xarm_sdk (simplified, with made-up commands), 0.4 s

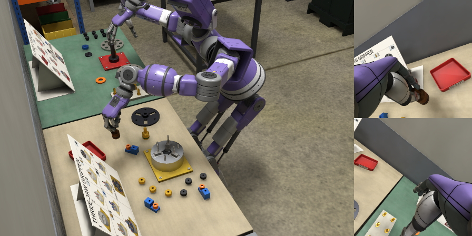R 422 -156 331, 0 0 -100, 100 0 0, 96, tips 15 -12 123, 21 106 124, 4 106 125, -13 107 122. L 622 255 191, -1 0 -100, -94 -35 1, 4, tips 15 -37 124, 24 -55 126, 6 -57 125, -10 -43 56. Base. Camera 888 1447 1211, -32 -70 -64, -90 43 -2
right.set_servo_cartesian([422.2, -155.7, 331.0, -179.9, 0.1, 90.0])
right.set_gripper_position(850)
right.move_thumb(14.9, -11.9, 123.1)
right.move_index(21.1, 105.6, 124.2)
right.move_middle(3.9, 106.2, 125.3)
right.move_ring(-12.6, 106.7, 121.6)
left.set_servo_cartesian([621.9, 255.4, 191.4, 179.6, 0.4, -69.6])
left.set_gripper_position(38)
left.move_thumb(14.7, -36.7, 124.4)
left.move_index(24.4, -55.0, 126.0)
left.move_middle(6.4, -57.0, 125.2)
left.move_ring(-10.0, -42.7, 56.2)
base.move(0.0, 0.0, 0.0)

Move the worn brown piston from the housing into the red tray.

right.set_servo_cartesian([421.9, -155.8, 331.1, -179.9, 0.1, 90.0])
left.set_servo_cartesian([716.1, 201.6, 160.8, 179.9, 0.1, -72.3])
left.set_gripper_position(0)
left.move_thumb(17.7, -52.7, 118.5)
left.move_index(21.5, -45.0, 122.0)
left.move_middle(5.4, -49.8, 121.6)
left.move_ring(-10.8, -43.5, 55.4)
base.move(-0.1, 0.1, 0.0)
